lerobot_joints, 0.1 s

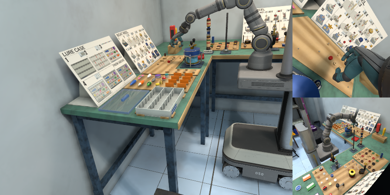R joints 8 19 10 90 -10 37 10, 582 9 911, -3 -1 -100, 100 -5 -3, 17, tips 14 19 90, 14 60 91, 5 37 62. Torso joints 411. Base. Camera 166 1420 1223, 41 -81 -42, -91 -40 -11
{"j1.pos": 7.8, "j2.pos": 19.1, "j3.pos": 10.0, "j4.pos": 89.7, "j5.pos": -9.8, "j6.pos": 36.6, "j7.pos": 9.6, "grip.pos": 21, "thumb_x.pos": 13.8, "thumb_y.pos": 18.7, "thumb_z.pos": 90.4, "index_x.pos": 14.1, "index_y.pos": 59.8, "index_z.pos": 91.3, "middle_x.pos": 5.2, "middle_y.pos": 36.6, "middle_z.pos": 62.2, "t1.pos": 411.0, "forward.pos": 0.0, "left.pos": 0.0, "turn_left.pos": 0.0}

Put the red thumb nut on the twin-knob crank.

{"j1.pos": 24.7, "j2.pos": 37.1, "j3.pos": 28.7, "j4.pos": 74.7, "j5.pos": 5.8, "j6.pos": 41.3, "j7.pos": -39.6, "grip.pos": 21, "thumb_x.pos": 13.7, "thumb_y.pos": 18.8, "thumb_z.pos": 90.4, "index_x.pos": 14.2, "index_y.pos": 59.6, "index_z.pos": 91.3, "middle_x.pos": 5.2, "middle_y.pos": 36.9, "middle_z.pos": 61.5, "t1.pos": 411.0, "forward.pos": 0.2, "left.pos": -0.1, "turn_left.pos": 0.0}
